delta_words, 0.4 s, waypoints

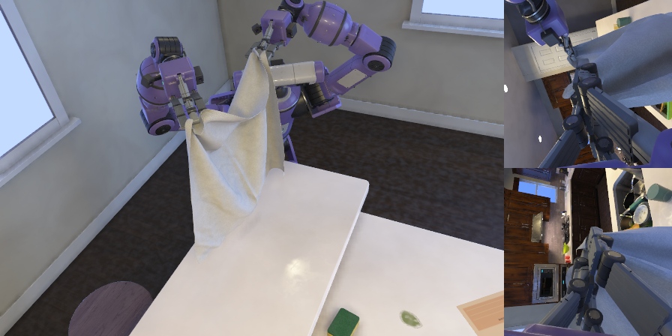R -196 568 833, 34 31 -89, -11 95 29, 0. L -37 569 1136, -45 17 -88, 8 98 15, 0. Camera 1111, -7 66 75, 100 10 0

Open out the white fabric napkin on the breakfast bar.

R right 0 open 1 L right 0
